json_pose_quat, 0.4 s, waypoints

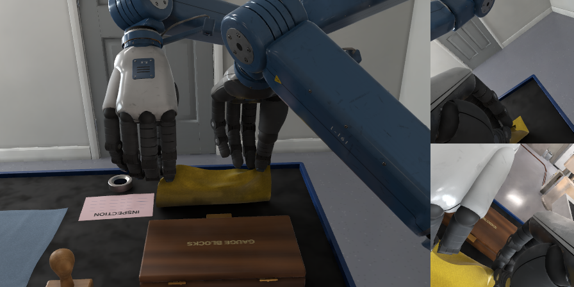R 778 184 94, -1 0 -100, -6 100 0, 0, tips 21 66 172, 30 79 178, 6 76 176, -18 75 173, -39 77 155. L 615 169 93, 0 0 -100, -4 100 0, 0, tips 21 -64 173, 30 -80 178, 6 -76 176, -18 -75 173, -39 -78 155. Camera 702 854 453, -1 -90 -43, -100 3 -2
{"right": {"position": [0.778, 0.184, 0.094], "rotation": [0.004, 0.028, -1.000, 0.000], "gripper": 0.000, "thumb": [0.021, 0.066, 0.172], "index": [0.030, 0.079, 0.178], "middle": [0.006, 0.076, 0.176], "ring": [-0.018, 0.075, 0.173], "little": [-0.039, 0.077, 0.155]}, "left": {"position": [0.615, 0.169, 0.093], "rotation": [0.002, -0.019, 1.000, -0.001], "gripper": 0.000, "thumb": [0.021, -0.064, 0.173], "index": [0.030, -0.080, 0.178], "middle": [0.006, -0.076, 0.176], "ring": [-0.018, -0.075, 0.173], "little": [-0.039, -0.078, 0.155]}}

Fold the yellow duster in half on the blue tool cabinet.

{"right": {"position": [0.779, 0.169, 0.052], "rotation": [0.000, 0.027, -1.000, -0.002], "thumb": [0.024, 0.074, 0.169], "index": [0.029, 0.068, 0.173], "middle": [0.006, 0.075, 0.175]}, "left": {"position": [0.615, 0.155, 0.051], "rotation": [0.000, -0.018, 1.000, 0.004], "thumb": [0.023, -0.074, 0.169], "index": [0.029, -0.069, 0.173], "middle": [0.006, -0.076, 0.175], "ring": [-0.018, -0.076, 0.173]}}
